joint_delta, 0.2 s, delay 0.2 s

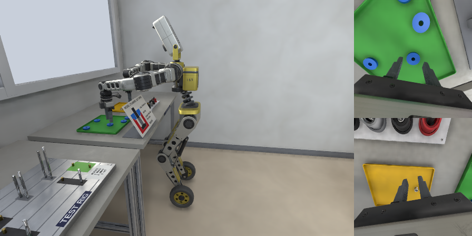R joints 93 4 -98 86 -86 83 -115, 411 56 84, 0 0 -100, -28 96 0, 26. L joints 83 74 -92 99 -93 82 -110, 415 400 49, 0 0 -100, -70 71 0, 52. Torso joints 380. Base. Camera -151 1414 449, 12 -93 -34, -99 -13 0

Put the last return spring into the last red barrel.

R477432499304499503361500
